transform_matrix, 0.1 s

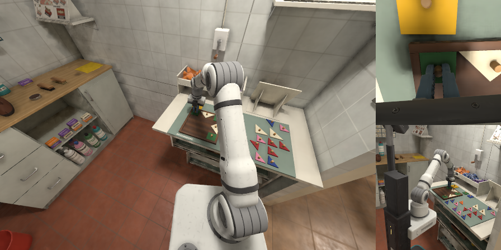R 669 149 37, 0 0 -100, -27 -96 0, 10. Base. Camera 1 156 662, 64 5 -76, 8 -100 0
matrix: 0.964 -0.265 0.001 0.669 -0.265 -0.964 0.001 0.149 0.000 -0.001 -1.000 0.037; gripper: 0.010
base: 0.000 0.000 0.000

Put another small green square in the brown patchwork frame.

matrix: 0.964 -0.267 0.002 0.669 -0.267 -0.964 0.002 0.149 0.001 -0.002 -1.000 0.036; gripper: 0.022
base: 0.000 0.000 -0.001
